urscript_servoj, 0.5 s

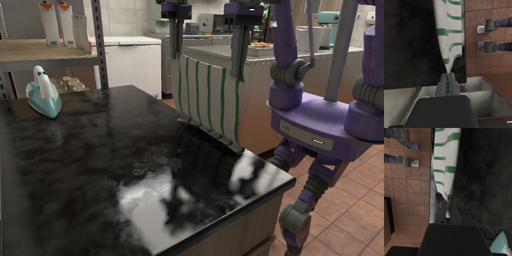R joints 2 19 72 0 80 -92, 507 -195 1033, 0 0 -100, 100 0 0, 6. L joints -13 21 72 -2 80 -77, 505 61 1030, 0 0 -100, -100 0 0, 3. Torso joints 230. Camera 918 451 1140, -55 -73 -42, -81 58 4
servoj([0.0360, 0.3285, 1.2491, 0.0061, 1.3996, -1.6065]) # right
rq_move(235) # right
servoj([-0.2243, 0.3631, 1.2483, -0.0427, 1.4048, -1.3443]) # left
rq_move(247) # left
set_torso([0.230])

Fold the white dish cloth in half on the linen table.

servoj([0.0350, 0.3845, 1.2955, 0.0076, 1.3650, -1.6057]) # right
rq_move(240) # right
servoj([-0.2128, 0.4175, 1.2955, -0.0421, 1.3704, -1.3560]) # left
rq_move(243) # left
